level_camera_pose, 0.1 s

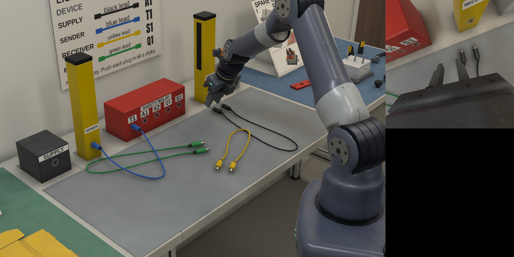R 60 798 1607, -30 89 33, 74 0 67, 31. Base. Camera 1660, 0 49 87, 100 1 0
R515699652470589533574500567031 B500500500

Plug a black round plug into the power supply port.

R519702657470589534575500566031
